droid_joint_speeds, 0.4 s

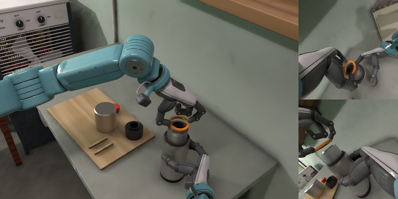R joints 44 9 -35 73 80 -28 31, 621 47 104, 1 98 -17, 100 -1 1, 64, tips 15 9 124, 21 88 126, 4 88 125. L joints 87 17 -58 78 57 -81 22, 620 52 201, 0 0 -100, -87 50 0, 29, tips 16 -18 107, 16 -78 108, 6 -45 65. Torso joints 290. Camera 217 -274 673, 54 58 -61, 75 -65 4

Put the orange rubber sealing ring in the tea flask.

[0.00, 0.00, 0.00, 0.00, 0.00, 0.00, 0.00, 0.48, 0.000, 0.000, 0.000, 0.000, 0.000, 0.000, 0.000, 0.000, 0.000, -0.05, 0.04, 0.03, 0.04, 0.00, 0.06, 0.01, 0.85, 0.000, 0.000, 0.000, 0.000, 0.000, 0.000, 0.000, 0.000, 0.000, 0.000]
